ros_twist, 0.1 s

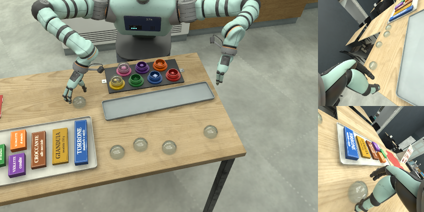R 635 -259 853, 0 0 -100, 77 -64 0, 72, tips 13 -3 105, 18 82 105, 3 82 105. L 596 338 933, 0 0 -100, -97 26 0, 8, tips 13 -25 105, 13 -54 106, 5 -37 62. Base. Camera 1514 69 1822, -65 2 -76, -1 100 3

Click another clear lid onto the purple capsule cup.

right_twist: {linear: {x: 0.003, y: 0.009, z: -0.075}, angular: {x: 0.00, y: 0.00, z: 0.00}}
right_gripper: {position: 0.072}
right_thumb: {thumb_x: 0.000, thumb_y: 0.000, thumb_z: 0.000}
right_index: {index_x: 0.000, index_y: 0.000, index_z: 0.000}
right_middle: {middle_x: 0.000, middle_y: 0.000, middle_z: 0.000}
left_twist: {linear: {x: 0.000, y: 0.000, z: 0.000}, angular: {x: 0.00, y: 0.00, z: 0.00}}
left_gripper: {position: 0.009}
left_thumb: {thumb_x: 0.000, thumb_y: 0.000, thumb_z: 0.000}
left_index: {index_x: 0.000, index_y: 0.000, index_z: 0.000}
left_middle: {middle_x: 0.000, middle_y: 0.000, middle_z: 0.000}
cmd_vel: {linear: {x: 0.000, y: 0.000}, angular: {z: 0.00}}
